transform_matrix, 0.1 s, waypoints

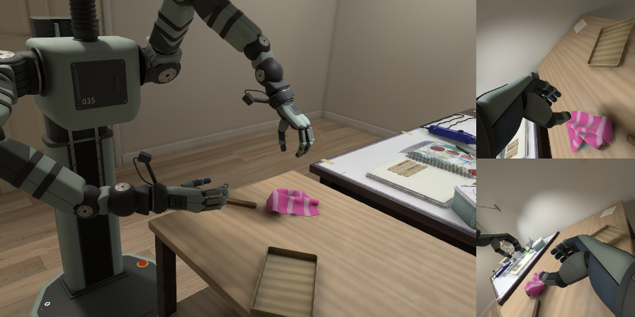R 530 88 146, -17 98 -3, 98 17 -1, 39, tips 12 13 104, 18 65 105, 3 65 105, -10 66 102. L 554 307 191, 0 -1 -100, -98 -18 0, 32, tips 12 -17 104, 18 -62 105, 3 -62 105, -11 -61 102. Camera 1144 -387 544, -69 61 -39, 64 76 5
right matrix: 0.004 0.985 -0.173 0.530 0.029 0.173 0.985 0.088 1.000 -0.009 -0.028 0.146; gripper: 0.039; thumb: 0.012 0.013 0.104; index: 0.018 0.065 0.105; middle: 0.003 0.065 0.105; ring: -0.010 0.066 0.102
left matrix: 0.180 -0.984 0.001 0.554 -0.984 -0.180 -0.011 0.307 0.011 0.001 -1.000 0.191; gripper: 0.032; thumb: 0.012 -0.017 0.104; index: 0.018 -0.062 0.105; middle: 0.003 -0.062 0.105; ring: -0.011 -0.061 0.102

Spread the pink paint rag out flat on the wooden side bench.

right matrix: 0.004 0.985 -0.174 0.530 0.028 0.173 0.984 0.087 1.000 -0.009 -0.027 0.146; gripper: 0.040
left matrix: 0.265 -0.964 0.009 0.566 -0.964 -0.265 -0.008 0.335 0.010 -0.006 -1.000 0.145; gripper: 0.033; thumb: 0.012 -0.016 0.104; index: 0.017 -0.063 0.105; middle: 0.004 -0.061 0.105; ring: -0.011 -0.063 0.102
